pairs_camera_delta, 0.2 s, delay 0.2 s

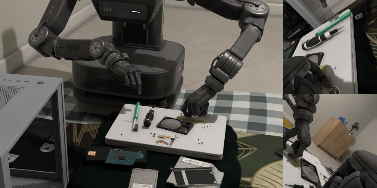R -9 -8 1410, 33 94 2, 58 -19 -79, 0, tips 18 37 67, 15 39 104, 5 36 62, -8 34 56, -19 32 50. L 172 76 1404, -3 90 43, 94 -13 32, 12, tips 14 -22 91, 15 -55 92, 6 -38 54, -8 -35 48, -18 -35 43. Camera 891, 2 -90 -43

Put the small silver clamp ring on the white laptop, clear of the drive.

R: position x=+0 y=+0 z=+0 thumb thumb_x=+0 thumb_y=+0 thumb_z=+0 index index_x=+0 index_y=+1 index_z=+0 middle middle_x=+0 middle_y=+0 middle_z=+1 ring ring_x=+0 ring_y=+0 ring_z=+0 little little_x=+0 little_y=+0 little_z=+0 | L: position x=+0 y=+0 z=+0 grip=+6 thumb thumb_x=-1 thumb_y=+3 thumb_z=+0 index index_x=-1 index_y=-6 index_z=+0 middle middle_x=+0 middle_y=+0 middle_z=+1 ring ring_x=+0 ring_y=+1 ring_z=+1 little little_x=+0 little_y=+0 little_z=+1
